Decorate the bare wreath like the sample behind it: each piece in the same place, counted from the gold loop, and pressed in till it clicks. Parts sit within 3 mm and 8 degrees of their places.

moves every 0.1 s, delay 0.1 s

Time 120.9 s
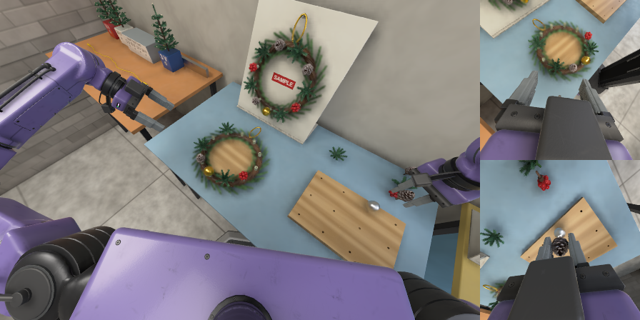C559 R614611288501600500530500404033e632578209 L443593345570571493490499400084e373566272

R445499527
R445498527
R445498526
R446498527
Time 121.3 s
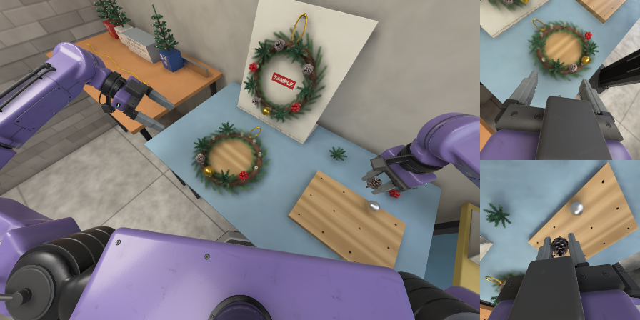C559 R596611297501600500530499404033e635571225 L443593345570571493490499400084e373566272

R446499528500500501500
R446500528
R445500528
R446499529
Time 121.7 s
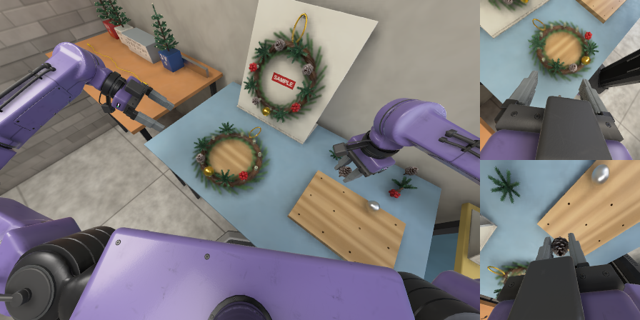C559 R578610306501600499529499404033e634563245 L443593345570571493490499400084e373566272

R447499531
R450500534
R451502537
R453503539
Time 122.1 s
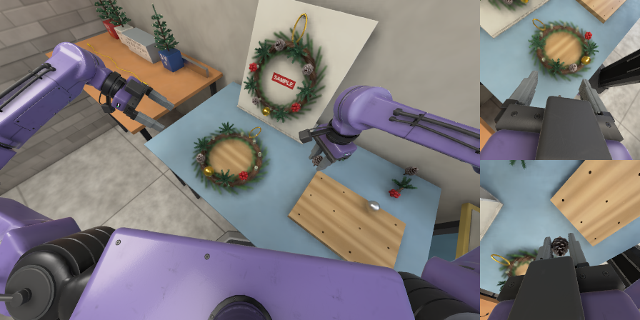C559 R560610315501600499530498404033e625555264 L443593345570571493490499400084e373566272

R454503540e457478544
R455502540
R455501541501500500500e449476536
R454500541
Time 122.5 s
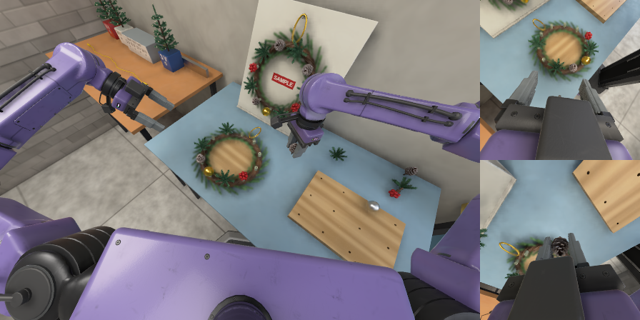C559 R544612328500600498530498404033e611549280 L443593345570571493490499400084e373566272

R454500542
R455500542
R455500541e448507527
R455500541
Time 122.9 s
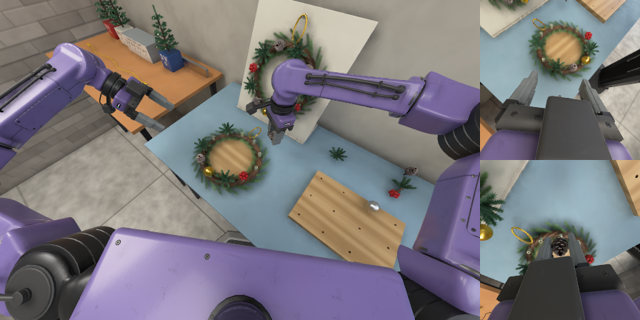C559 R529612341501600498529498404033e593545291 L443593345570571493490499400084e373566272

R455501541
R455503541e440517518
R457512538
R462522533
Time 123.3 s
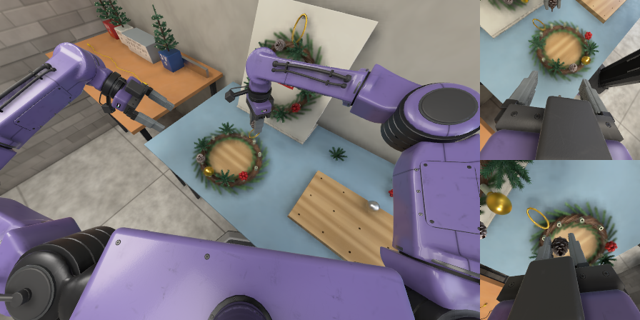C559 R514612354501600498529498404033e574548299 L443593345570571493490499400084e373566272

R474530524
R486533515
R495527508
R500519504e499512502
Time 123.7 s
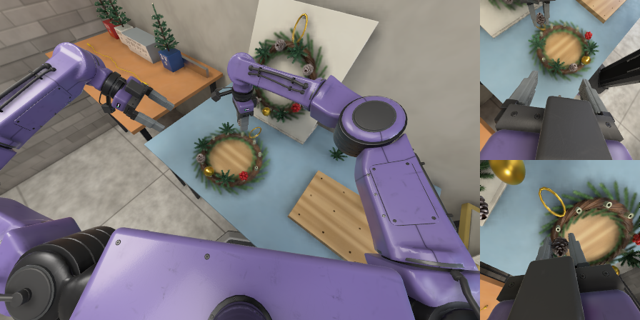C559 R503621363500600498529498404033e559557301 L443593345570571493490499400084e373566272

R501510502
hold
hold
hold
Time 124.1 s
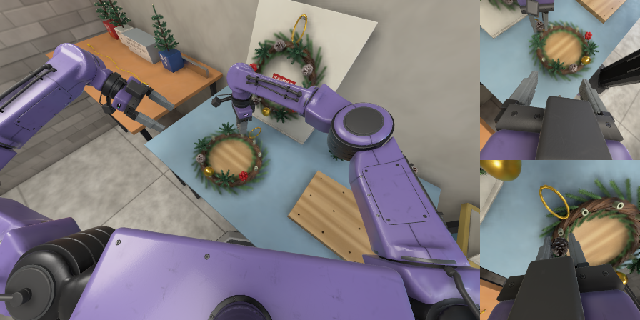C559 R502626364500600499529499404033e558560302 L443593345570571493490499400084e373566272

hold
R502500500
R503501500
R504501499
R504502499
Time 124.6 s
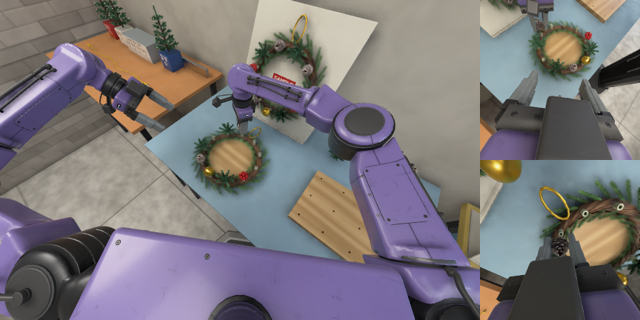C559 R503626364500600499529499404033e558560302 L443593345570571493490499400084e373566272

R504502498
R503504499
R502504499
R500505499
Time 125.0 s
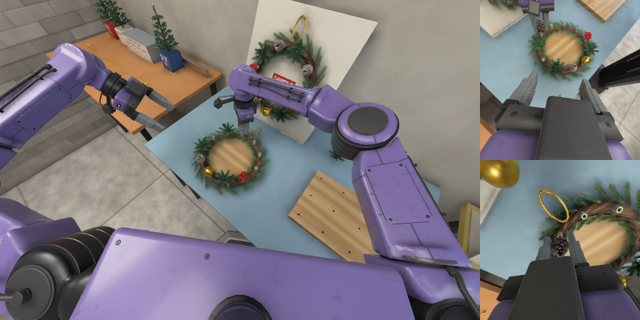C559 R504627363500600499529499404033e560560302 L443593345570571493490499400084e373566272

R500505499
R500505499
R500505499
R501506500
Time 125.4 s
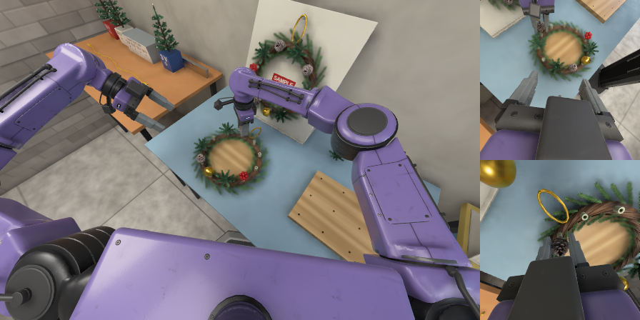C559 R504629363500600499530499404033e560561302 L443593345570571493490499400084e373566272

R500504500
R500502500
hold
hold
R500501500
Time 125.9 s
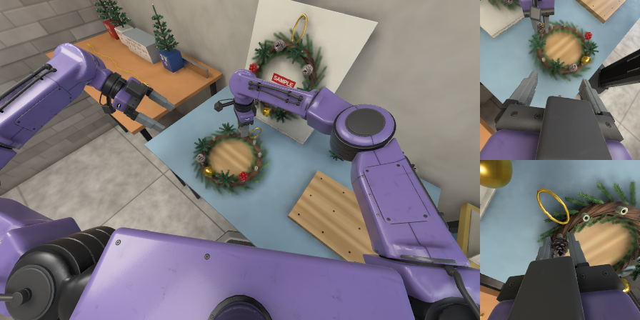C559 R504630363500600499529499404033e560561302 L443593345570571493490499400084e373566272

R500503500
R500505500
R501507500
R501507500
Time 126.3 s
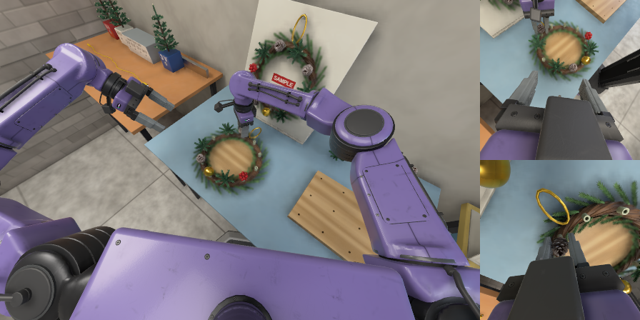C559 R504631363500600499529499404033e560562302 L443593345570571493490499400084e373566272

R501508500
hold
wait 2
R501507500
hold
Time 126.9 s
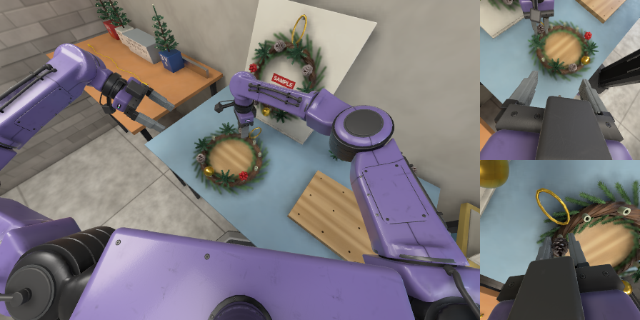C559 R504632364500600500529500404033e560562303 L443593345570571493490500400084e373566273

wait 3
R501502500
R501503500
R501502500
R501501500
R501500500
R501498500
hold
hold
